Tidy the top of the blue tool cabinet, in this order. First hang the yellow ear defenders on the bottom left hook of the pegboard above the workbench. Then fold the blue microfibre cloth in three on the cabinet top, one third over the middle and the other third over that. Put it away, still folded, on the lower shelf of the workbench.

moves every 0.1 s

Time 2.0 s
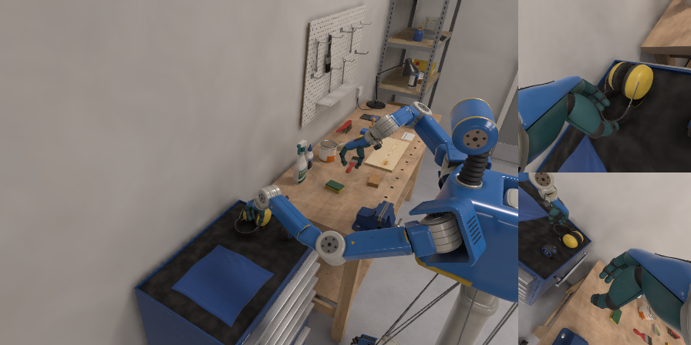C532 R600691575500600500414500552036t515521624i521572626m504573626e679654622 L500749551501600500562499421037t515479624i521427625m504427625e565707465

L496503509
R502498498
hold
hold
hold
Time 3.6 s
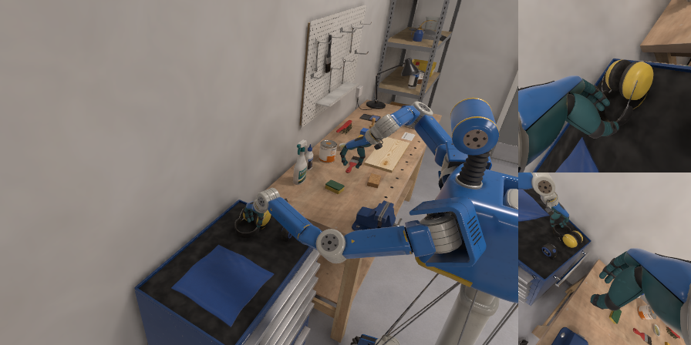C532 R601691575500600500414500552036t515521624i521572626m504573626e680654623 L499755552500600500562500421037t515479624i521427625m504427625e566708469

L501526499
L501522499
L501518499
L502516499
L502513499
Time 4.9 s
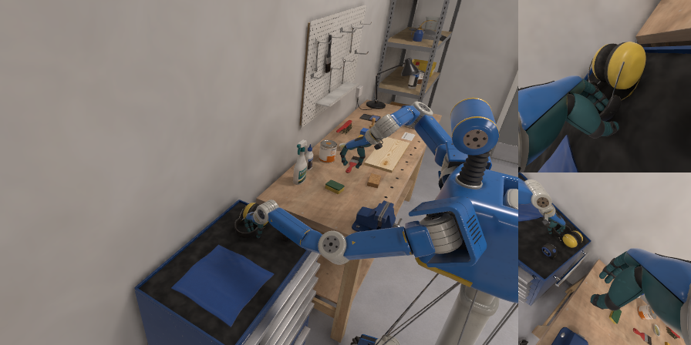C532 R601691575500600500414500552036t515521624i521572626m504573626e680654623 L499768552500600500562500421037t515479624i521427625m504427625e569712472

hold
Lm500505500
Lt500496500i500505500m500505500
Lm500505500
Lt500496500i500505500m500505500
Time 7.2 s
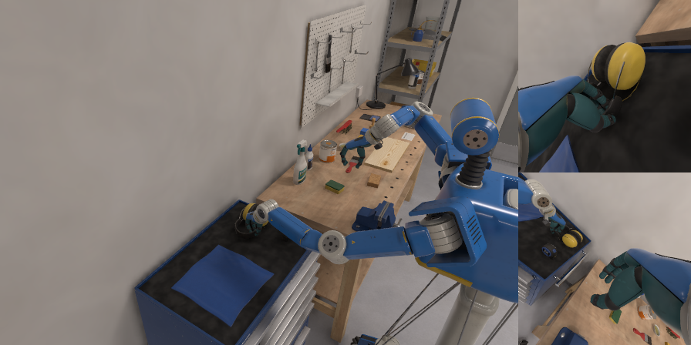C532 R601691575500600500414500552036t515521624i521572626m504573626e680654623 L499767552500600499562500421005t516466624i523447625m504445625e569712472

L499476502486503510500t502478492i498512495m500508496
L499469504482504512500
L499465505481508514500t502477491i499514494m500508496
L498463507483512514500
L498462509484514514500t502475489i498517492m501510495
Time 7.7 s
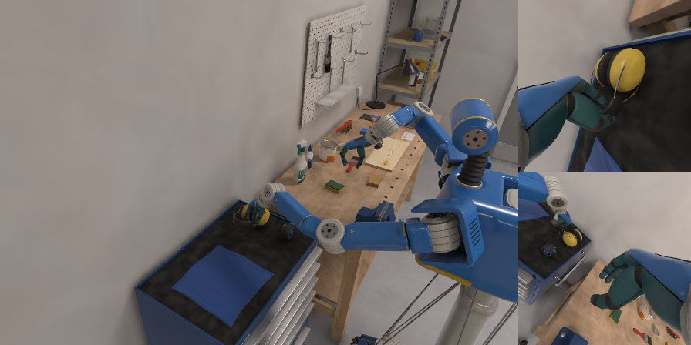C532 R601691576500600500414500552036t515521624i521572626m504573626e680654623 L497753553477593473554489416005t516465624i522445625m504444625e567703477

L498462510485515514500t503472488i497519491m501511495
L500462511487517514500t503471487i495520490m501512494
L502460511489518514500i493518491
L504459513491519514500m500514493e495482500
L506459514492519514500
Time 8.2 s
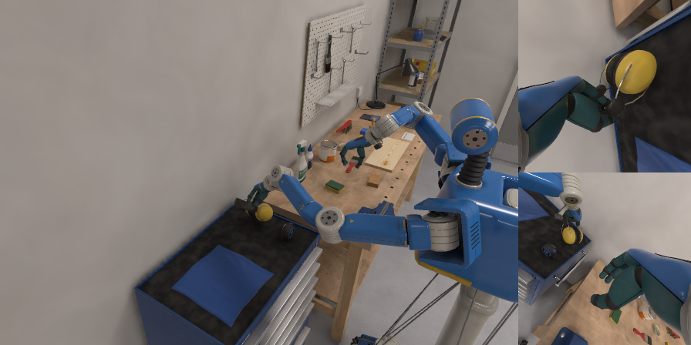C532 R601691576500600500414500552036t515521624i521572626m504573626e680654623 L495737559450579464534480408005t515464624i525446625m505443626e565694480

L507459513492520514500
L510459514493520514500
L512458514495520514500
L514456515497520514500
L516456514498520515500t506471487i494519490m500515492
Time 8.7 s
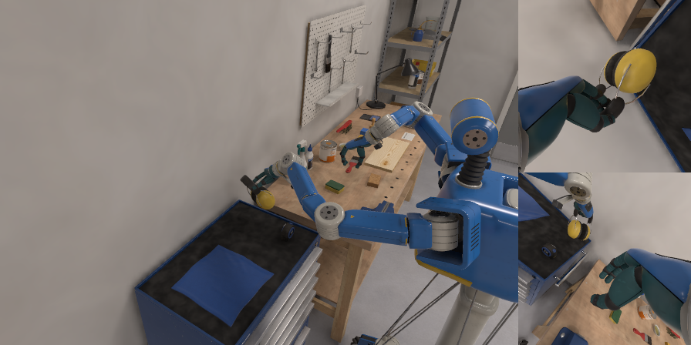C532 R601691576500600500414500552036t515521624i521572626m504573626e680654623 L499714568420557480505473404005t515464624i525447625m505443626e563688477

L518456514499521515500
L519455513499521515500
L519454512499520515500
L521453511501520516500
L523453510503520515500
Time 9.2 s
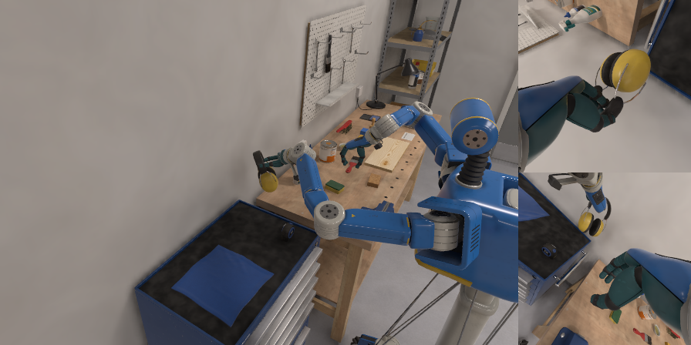C532 R601691576500600500414500552036t515521624i521572626m504573626e680654623 L507692576406533510479469407005t515465624i523446625m503443626e560682470

L524452509504521515500e496485483
L525451509504520516500
L526451506506519517500
L526453505507518516500
L521460502507515513500
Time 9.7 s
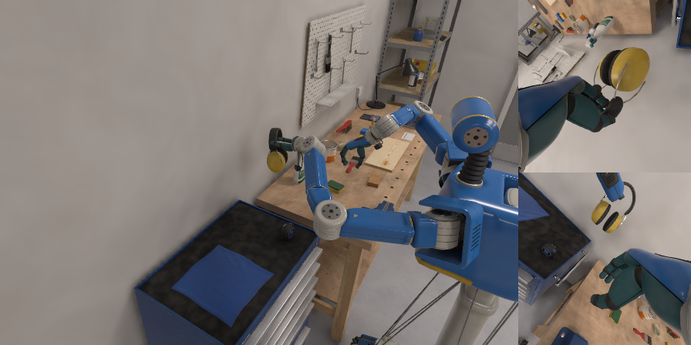C532 R601691575500600500414500552036t515521624i521572626m504573626e680653623 L519668582410505543458467415005t515465624i523446625m503444626e558675462

L516469502505511510500
L509482500503506506500
hold
hold
hold
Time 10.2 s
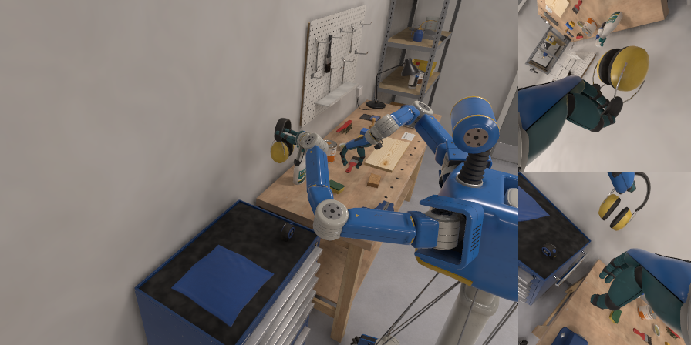C532 R601691576500600500414500552036t515521624i521572626m504573626e680653623 L524660583415494552453466419005t516465624i523447625m503444626e558673460

hold
hold
hold
L501498497
hold
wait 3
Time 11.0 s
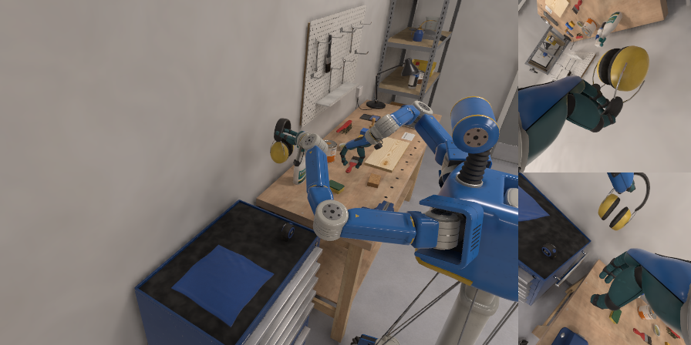C532 R601691575500600500414500552036t515521624i521572626m504573626e680653623 L523660583415494552453466419005t516465624i523447625m503444626e558673460

Li497519490m502515492 B500497500
B501491500
B501484500
R504499503 Lt506471487i499517492m499513493 B501477500
B502471500
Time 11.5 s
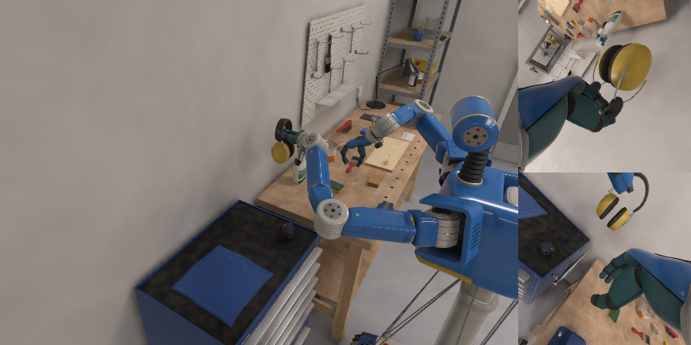C532 R602691578501600501414500552036t515521624i521572626m504573626e683653628 L524660585415494552453467418004t515465624i520448624m507444625e561673465

L507497507 B502465499
Li496519491 B502459499
B503454500
B504449500
Li498518491 B503444499
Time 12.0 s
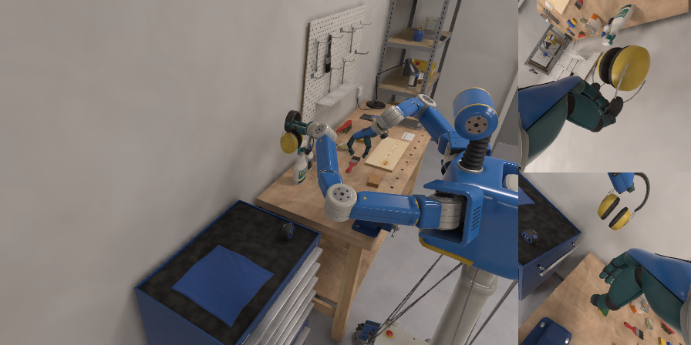C532 R614691600500600500414500552036t515521624i521572626m504573626e694653648 L537660608415494552453466419004t516465624i521447625m505444625e571673486

B503440499
B504436499
Li500516492 B504433499
B504429499
B504428499
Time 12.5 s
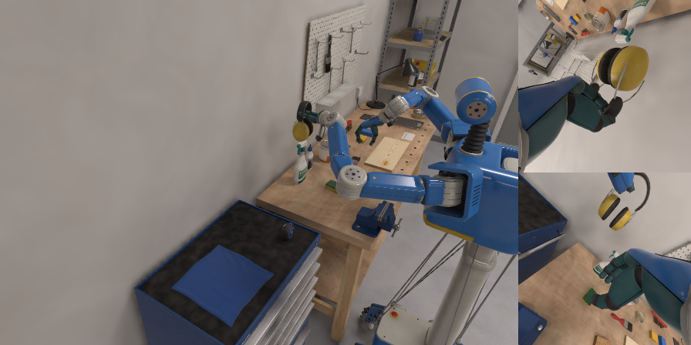C532 R628691628500600500415500552036t515521624i521572626m504573626e710653678 L551660635415494552452466419004t516465624i519447625m505444625e587673516

B505426499
B505425499
B505425499
B504425499
B504426499
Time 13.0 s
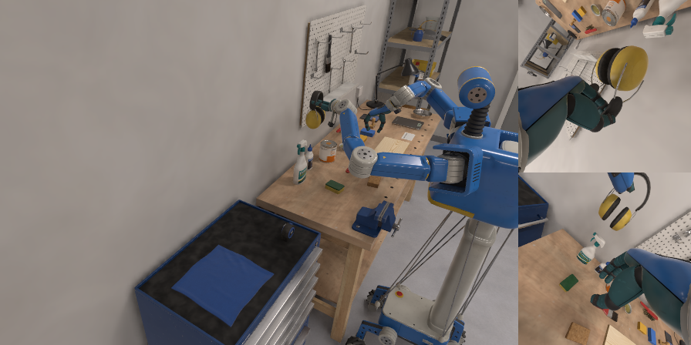C532 R649691667500600500415500552036t515521624i521572626m504573626e729653714 L572660675415494553452466419004t516465624i519447625m505445625e606673552

B505428499
B505431499
B504433499
B503436499
B504439499
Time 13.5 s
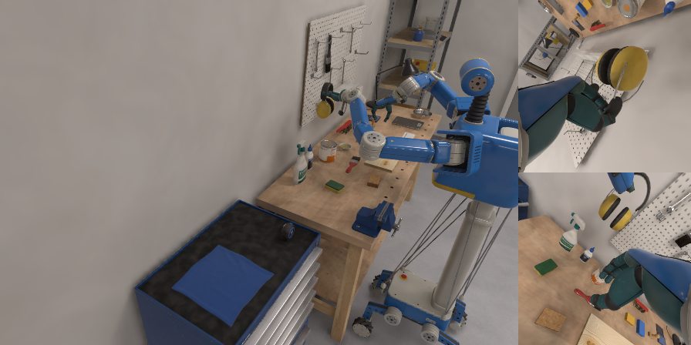C532 R667691700500600500415500553036t515521624i521572626m504573626e747653746 L590660709415494553452466419004t516465624i519447625m505445625e623673585

B504444500
B503447500
B502453499
B502459499
B502465500
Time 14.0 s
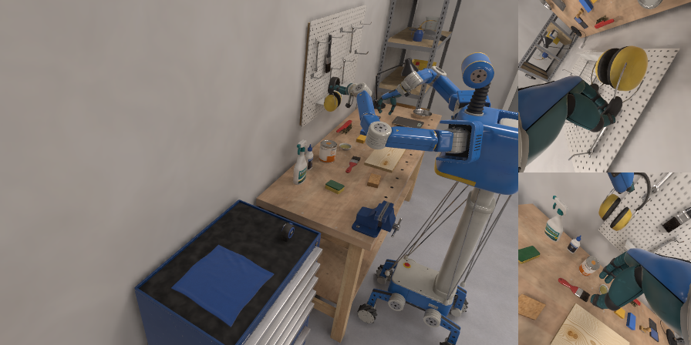C532 R681691724500600500415500553036t515521624i521572626m504573626e760653769 L604660733415494553452466419004t516465624i519447625m505445625e636673608

B502471500
B502477499
Lt505471487m500514492 B501484499
B501490500
hold
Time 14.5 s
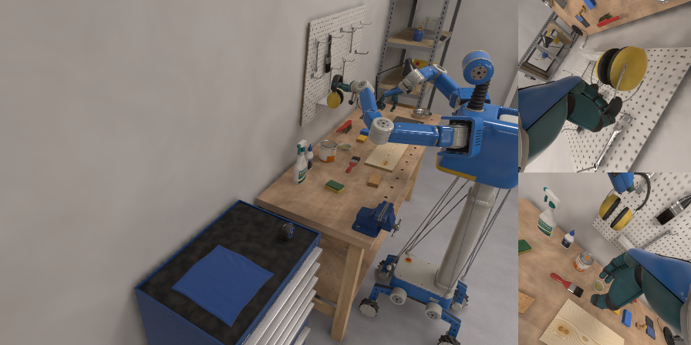C532 R686691734500600500415500553036t515521624i521572626m504573626e765653779 L609660743415494553452466419004t515465624i519447625m505445625e641673618

hold
hold
hold
hold
L503498501
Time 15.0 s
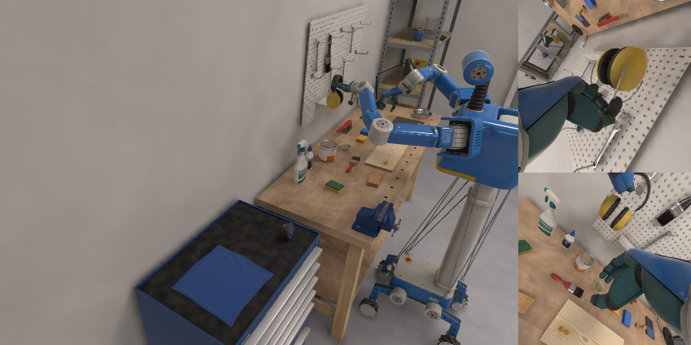C532 R685691733500600500415500553036t515521624i521572626m504573626e765653779 L608660741415494553452466419004t515465624i519447625m505445625e641673618

hold
hold
hold
hold
L490498504498501497500
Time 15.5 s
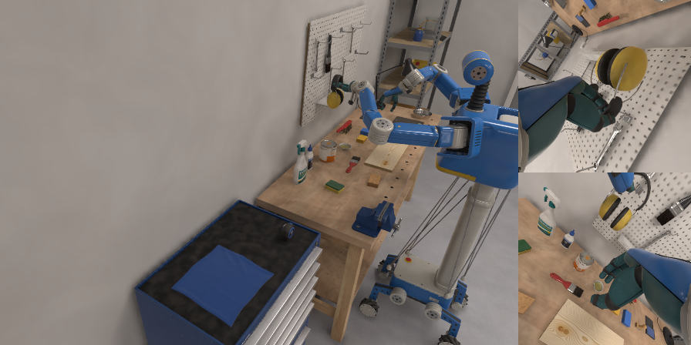C532 R686691734500600500415500553036t515521624i521572626m504573626e766653780 L609660742415494553452466419004t515465624i519447625m505445625e641673619

L480498512496502494500
L474497517495503493500t504471487m500513493
L476499516495503493500
L485498510
L495497503499501498500
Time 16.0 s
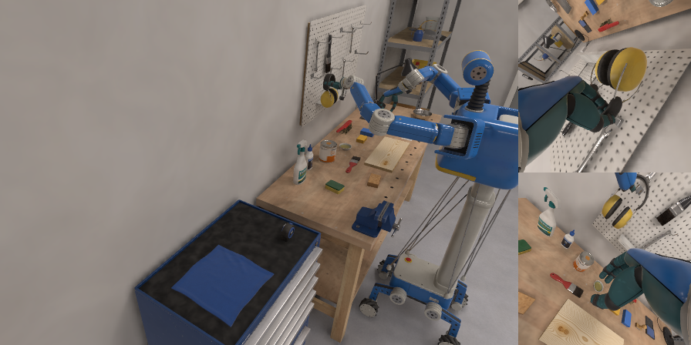C532 R685691734500600500415500553036t515521624i521572626m504573626e766653779 L598661749418507556445465424004t515465624i518447625m504445625e643665627

L501497498
L502497496
hold
hold
Rt500501500i500499500m500499500 L496498501499500499500
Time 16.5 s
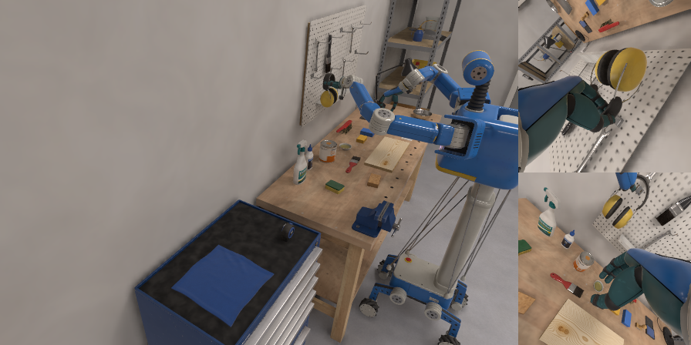C532 R686691733500600500415500553036t515521624i521572626m504573626e766653779 L598660749418507557445465424004t515465624i518447625m504445625e643664627

L491498504498500499500
L486497508498500499500
L482497511498499499500
L480497512
L480498512
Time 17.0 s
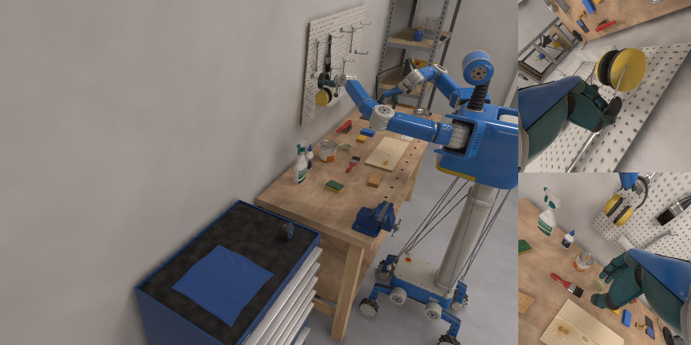C532 R686691733500600500415500553035t515522624i521572626m504572626e766653779 L590660754418510556445463425004t515465624i518447625m504445625e646663636

L482500511t503471487
L485503508501500500500
L490507505
L494509502
L497509500
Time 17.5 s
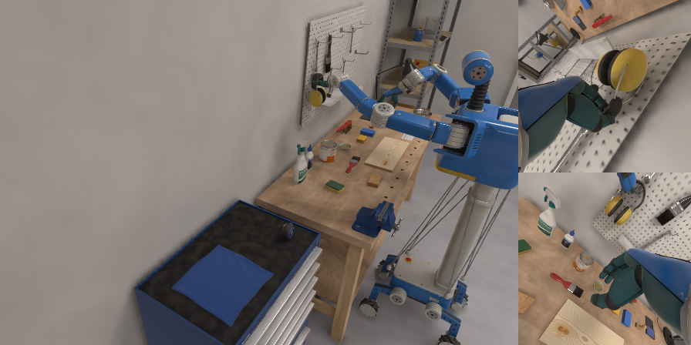C532 R686691734500600500415500553035t515522624i521572626m504572626e766653779 L582663759418510556445463425004t514465624i518447625m504445625e649665646

L499507499
L501505498
L502503498
hold
hold
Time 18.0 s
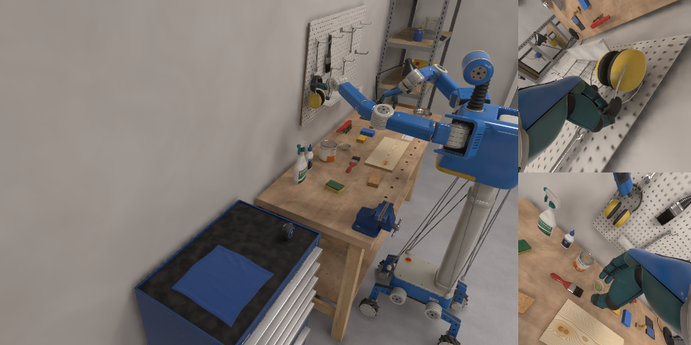C532 R686691734500600500415500553035t515522624i521572626m504572626e766653779 L581667759418510556445463425004t514465624i518447625m504445625e650667646

hold
hold
hold
R501498497 L502498497
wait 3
L502499497t501485495i501509496m501507497
Lt500501500i500501500m500501500
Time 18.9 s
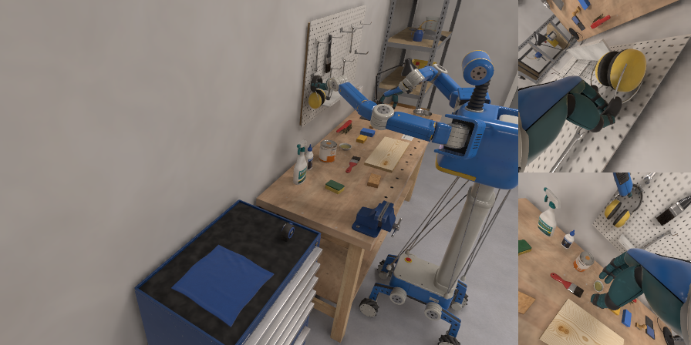C532 R686691733500600500415500553035t515522624i521572626m504572626e765653779 L582667759418510556445464425005t515465624i518446625m504445625e649667646

Lt500502500i500498500m500498500
L501498497t500504500i499496500m500496500
Lt500509500i500488500m500488500
Lt501511500i501484500m500485500
Lt501507500i502489500m500490500
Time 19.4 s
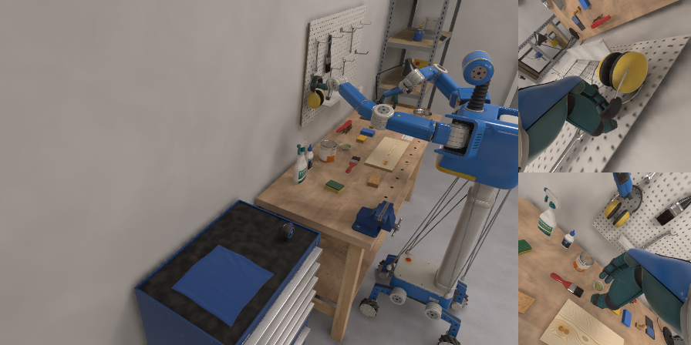C532 R686691733500600500415500553035t515522624i521572626m504572626e765653779 L582667759418510556445464425025t515474624i518435625m504434625e649667646

Li502495500
hold
Li501500500
L505498495
L511498491
L519497485
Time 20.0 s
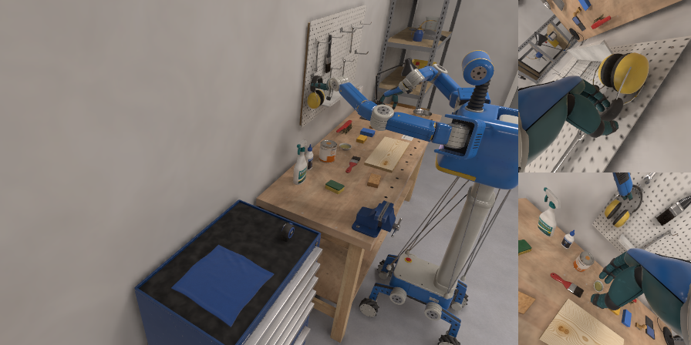C532 R686691733500600500415500553035t515522624i521572626m504572626e765653779 L583667758418510556445464425032t515477624i521430625m504429625e648667643

L527497480e487496466
R501499498 L532499476500499499500
R500501498 L534502474501498498500
R499507499 L535507472503493492500e492509467
R497516500 L534514470506486484500e493520476
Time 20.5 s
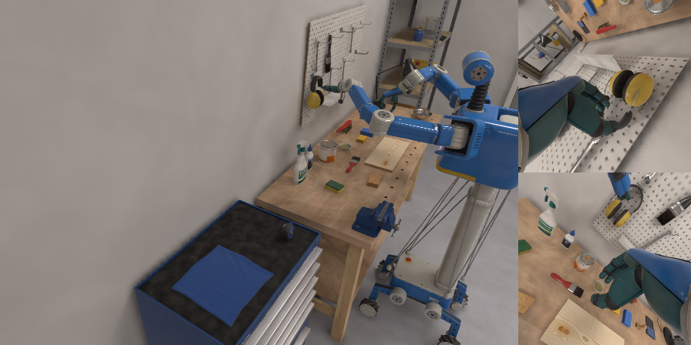C532 R686692733500600500415500553035t515522624i521572626m504572626e765654780 L598668747416512553447467422032t515477624i521430625m504429625e642667625

R495522501 L532518469508479478500
R494524502 L530520468510476476500
R494526502 L529523467510475476500
R494524501 L529522467510475476500
R495524501 L529522467510476476500
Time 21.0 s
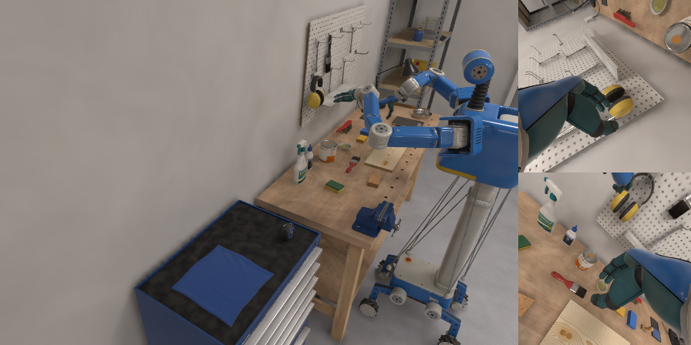C532 R682704734500600500415500553035t515522624i521572626m504572626e763660781 L613679731411540523473497404032t515477624i521430625m504429625e641680618

R495524501 L528523467510476476500
R495524501 L526526467510475476500
R495524501 L524529469509475476500
R494524501 L522535470509476476500e504526497
R494525501 L521541470509476475500
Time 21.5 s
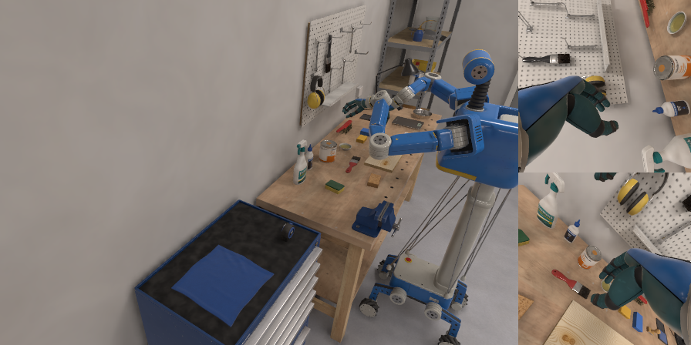C532 R679717735501600500415500553035t515522624i521572626m504572626e761667781 L626694714429571500516516403032t515477624i521430625m504429625e643692616

R494524502 L519545469509476476500
R494524502 L517547470510476476500
R494524501 L517548470510476476500
R495525501 L516550470509475476500
R495524501 L516550470509476476500
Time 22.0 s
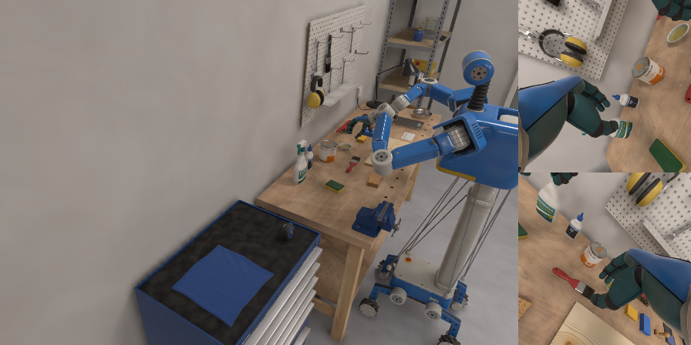C532 R676729737500600500415500553035t515522624i521572626m504572626e759674781 L635719700466594493560516421032t515477624i521430625m504429625e649710609

R494525501 L516550470509476476500
R495522501 L515545472509479479500
R496517500 L512536478507483483500
R498510500 L508523485504489489500
Le505505494
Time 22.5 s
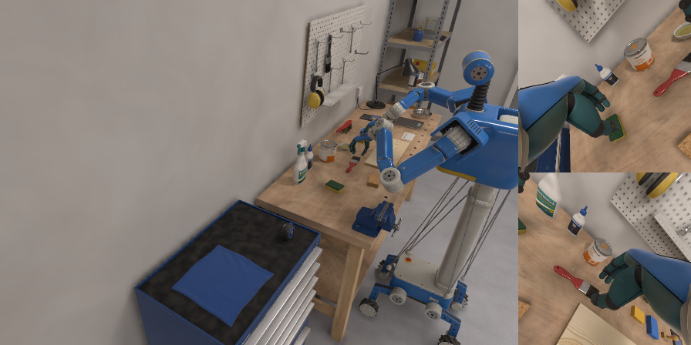C532 R673740737500600500415500553035t515522624i521572626m504572626e757680780 L642739688499600500584501446032t515477624i521430625m504429625e660727599

L502501498500498499500
R501499500
L501499500500500500500
hold
hold
hold
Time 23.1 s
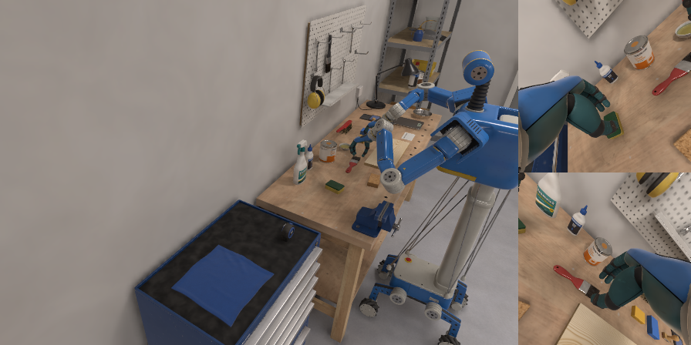C532 R673740737500600500415500553035t515522624i521572626m504572626e757680780 L643740688500600500585500447032t515477624i521430625m504429625e660727599

R501498500
hold
hold
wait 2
B500504500
B500508500
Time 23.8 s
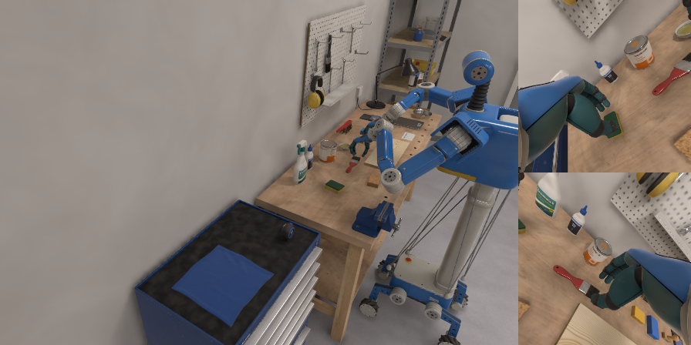C532 R673740737500600500415500553035t515522624i521572626m504572626e757680779 L643740688500600500585500447032t515477624i521430625m504429625e660727598

B500513500
B500517500
B500521500
B500525500
B500529500
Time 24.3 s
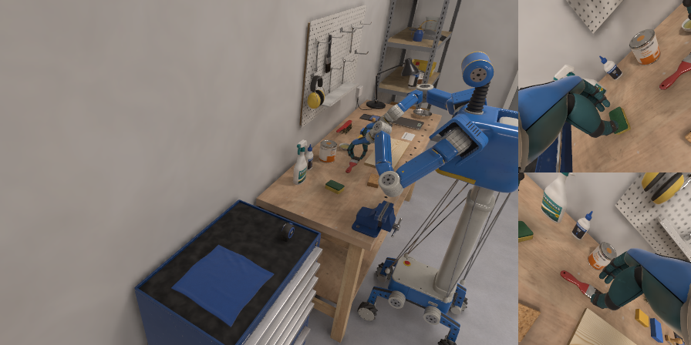C532 R668740729500600500415500553035t515522624i521572626m504572626e752680771 L638740680500600500585500447032t515477624i521430625m504429625e655727590

B499533500
B499537500
B500542500
B500545501
B500548501
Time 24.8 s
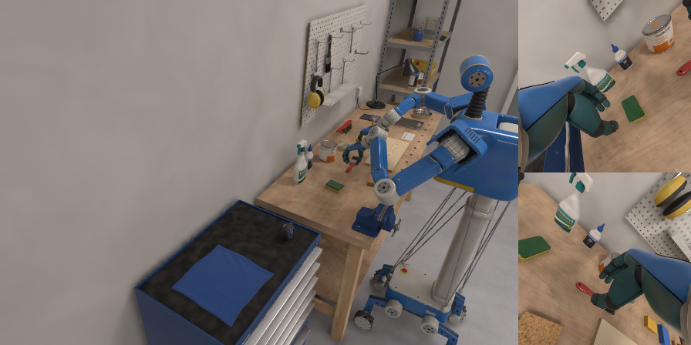C532 R659740714500600500415500553035t515522624i521572626m504572626e741680754 L629740665500600500585500447032t515477624i521430625m504429625e644727572

B499551500
B500555500
B500558500
B500561500
B499563500
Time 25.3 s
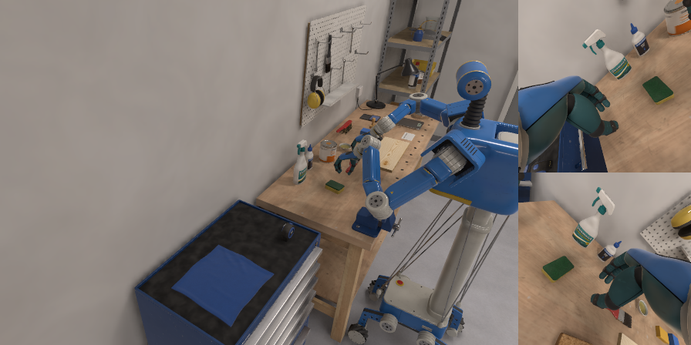C532 R644740690500600500415500553035t515522624i521572626m504572626e725680729 L613740640500600500585500447032t515477624i521430625m504429625e629727547

B499565501
B499568501
B499571500
B500571500
B500574501
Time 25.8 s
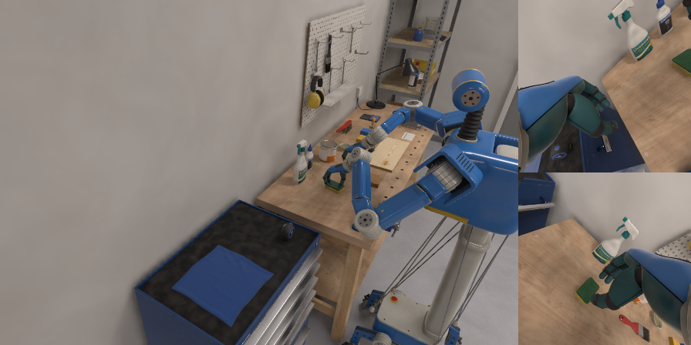C532 R623740655500600500415500553035t515522624i521572626m504572626e706680698 L593740606500600500585500447032t515477624i521430625m504429625e610727516

B499575501
B499575500
B500577500
B500577500
B499578501
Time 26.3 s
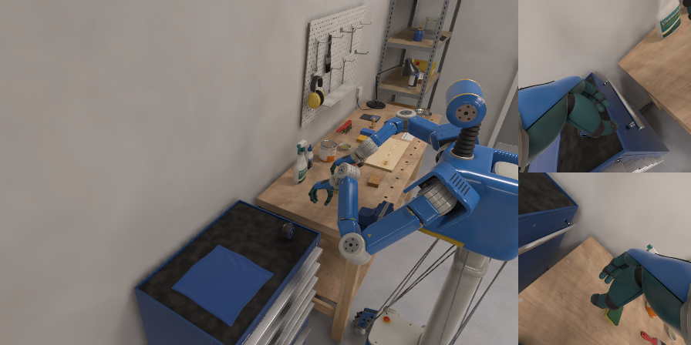C532 R602740621500600500415500553035t515522624i521572626m504572626e685680663 L571740571500600500585500447032t515477624i521430625m504429625e589727481

B499578501
B499579500
B499578500
R500498498 B499576501
B500576501
